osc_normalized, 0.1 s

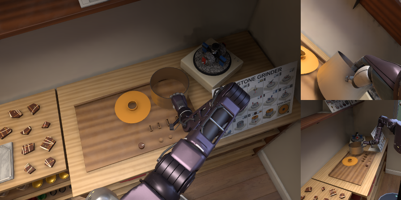R 330 -483 135, 49 -27 -83, 72 -41 56, 0, tips 14 36 103, 16 50 104, 3 44 106, -10 48 101, -23 57 91. Base. Camera 0 -57 1156, 36 -31 -88, -74 -67 -7

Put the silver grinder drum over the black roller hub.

[0.009, -0.056, 0.079, -0.011, -0.002, -0.049, 1.00, 0.000, 0.000, 0.000, 0.000, 0.000, 0.000, 0.000, 0.000, 0.000, 0.000, 0.000, 0.000, 0.000, 0.000, 0.000, 0.000, 0.000, 0.000]
